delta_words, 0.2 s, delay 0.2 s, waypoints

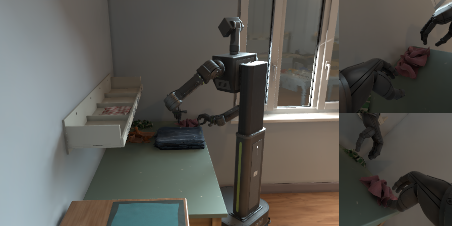R 224 813 2258, -49 70 52, -48 -71 51, 26, tips 13 21 104, 18 60 105, 3 60 105, -10 59 102, -23 61 91. L 58 781 2216, 3 98 20, -15 21 -97, 36, tips 12 -15 105, 18 -64 105, 3 -64 105, -11 -64 102, -23 -65 92. Base. Camera 867, -1 31 95, 100 2 0

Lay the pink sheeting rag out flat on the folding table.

R left 10 down 16 away 14 tipaway 0 close 1t500499500i500498500m500500500r500500500l500500500 L right 0 open 1t500500500i500500500m500500500r500500500l500501500 B500500500
